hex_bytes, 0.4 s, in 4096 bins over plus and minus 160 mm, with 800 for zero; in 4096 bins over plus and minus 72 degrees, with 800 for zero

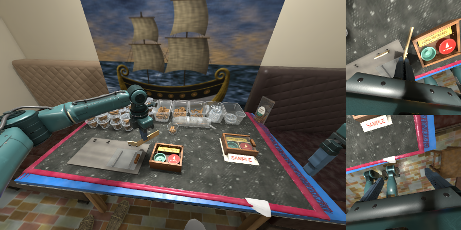R 377 259 155, 0 100 0, 99 0 -15, 110. L -131 390 406, -1 100 0, 68 0 -73, 3. Base. Camera 495, 0 55 83, 100 0 0

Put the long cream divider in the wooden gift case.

800800800800800800000996A4A82C8037FCB76FF5800800800
